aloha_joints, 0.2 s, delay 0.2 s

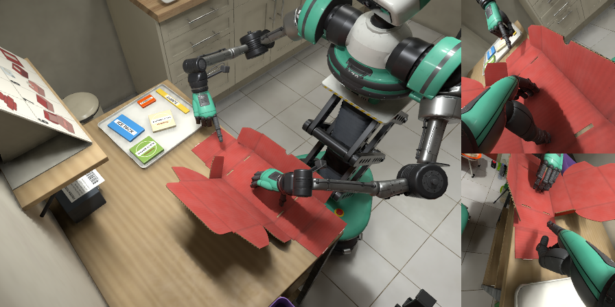R joints 29 46 -8 97 77 -89 -50, 488 -297 860, -3 -4 -100, 41 91 -5, 0, tips 30 83 88, 27 144 96, 5 40 64, -10 38 59, -21 38 55. L joints 59 30 -54 85 84 -74 -53, 511 43 836, 2 -1 -100, 3 100 -1, 83, tips 8 2 124, 21 -95 126, 3 -96 125, -13 -97 121, -28 -97 106. Torso joints 233. Base. Camera 959 391 1785, -38 -47 -80, -75 66 -3
[1.023, 0.528, -0.939, 1.485, 1.471, -1.294, -0.921, 0.86, 0.008, 0.002, 0.124, 0.021, -0.095, 0.126, 0.003, -0.096, 0.125, -0.013, -0.097, 0.121, -0.028, -0.097, 0.106, 0.510, 0.804, -0.146, 1.685, 1.345, -1.547, -0.870, 0.00, 0.030, 0.083, 0.088, 0.027, 0.144, 0.096, 0.005, 0.040, 0.064, -0.010, 0.038, 0.059, -0.021, 0.038, 0.055, 0.233, 0.000, 0.000, 0.000]

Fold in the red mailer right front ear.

[1.006, 0.530, -0.941, 1.475, 1.475, -1.286, -0.931, 0.84, 0.015, 0.001, 0.125, 0.021, -0.095, 0.126, 0.004, -0.095, 0.125, -0.013, -0.097, 0.121, -0.028, -0.097, 0.106, 0.315, 0.873, -0.040, 1.706, 1.528, -1.606, -1.217, 0.00, 0.030, 0.083, 0.087, 0.027, 0.147, 0.092, 0.005, 0.040, 0.064, -0.010, 0.038, 0.059, -0.021, 0.038, 0.055, 0.232, 0.000, 0.000, 0.000]
